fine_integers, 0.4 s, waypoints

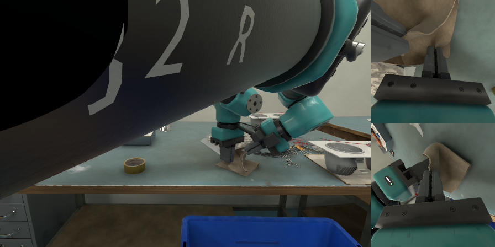R 812 -154 61, -8 76 -64, 7 -64 -77, 2. L 786 -90 27, 2 -1 -100, -89 46 -3, 2. Camera 223 -285 277, 82 52 -23, 53 -85 1
81163,-15377,6138,-22649,-1253,507,249,78648,-8968,2697,-16208,26757,-384,211

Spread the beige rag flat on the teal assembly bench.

81170,-14208,8407,-22679,-448,-83,0,77213,-6293,4903,-17088,25855,-1416,183
